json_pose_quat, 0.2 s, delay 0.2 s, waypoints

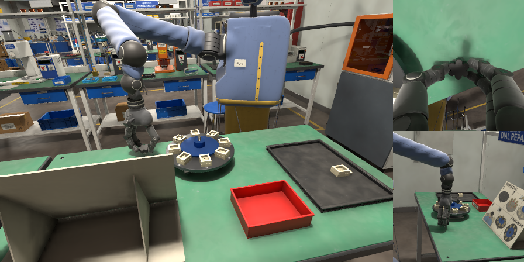R 716 -388 38, 0 0 -100, -11 -99 0, 35, tips 0 -29 176, 15 29 178, -15 29 178. Camera 1352 16 473, -86 -24 -46, -25 97 -4
{"arm": {"position": [0.716, -0.388, 0.038], "rotation": [0.002, -0.999, 0.053, 0.001], "gripper": 0.035, "thumb": [0.000, -0.029, 0.176], "index": [0.015, 0.029, 0.178], "middle": [-0.015, 0.029, 0.178]}}

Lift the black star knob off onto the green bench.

{"arm": {"position": [0.716, -0.387, 0.036], "rotation": [0.000, -0.999, 0.051, 0.001], "gripper": 0.021, "thumb": [0.000, -0.003, 0.166], "index": [0.015, 0.008, 0.171], "middle": [-0.015, 0.009, 0.171]}}
